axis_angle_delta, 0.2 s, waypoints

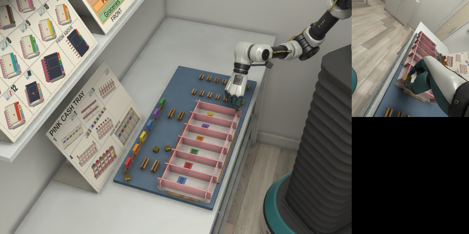R 411 -246 89, 2 2 -100, 75 66 3, 7, tips 16 31 124, 15 61 125, 6 45 63, -10 43 55, -22 42 50. Base. Camera 1199 756 1261, -32 -64 -70, -88 47 -2

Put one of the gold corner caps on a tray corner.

position: 0.0 0.0 -0.3; rotation: 0.59 0.81 -0.02 0.3; gripper: 0.0; thumb: 0.1 1.2 -0.4; index: 0.2 -1.1 -0.4; middle: 0.0 0.0 0.0; ring: 0.0 0.0 0.0; little: 0.0 0.0 0.0
